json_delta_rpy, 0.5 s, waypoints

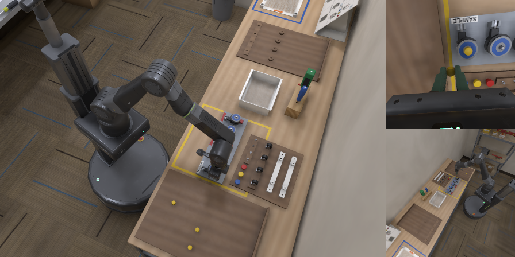R 619 94 887, 1 0 -100, -27 96 0, 17. Base. Camera 865 -378 2189, -32 39 -86, 77 64 0

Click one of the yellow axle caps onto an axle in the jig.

{"arm": {"position": {"x": -66.9, "y": 183.9, "z": -5.7}, "rotation": {"roll": 0.3, "pitch": 0.4, "yaw": 0.0}, "grip": 0.06}}
